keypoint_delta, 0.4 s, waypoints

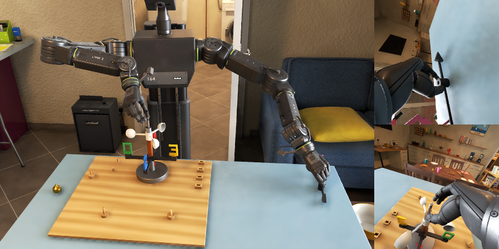R -158 544 1091, 44 87 -22, -22 -13 -97, 33, tips 13 17 104, 19 62 105, 5 62 105, -9 34 56, -18 33 50. L 459 769 1000, 47 88 -2, -16 11 98, 7, tips 12 -26 104, 13 -54 105, 5 -37 53, -8 -36 47, -18 -35 43. Base. Camera 797, -1 47 88, 100 2 0

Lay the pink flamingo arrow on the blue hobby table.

R499501500502499499501499499t500501500m500499499r500500500l500500500 L498503499502500494500501508t501492498i501508498m500500500r500500500l500500500 B500500500
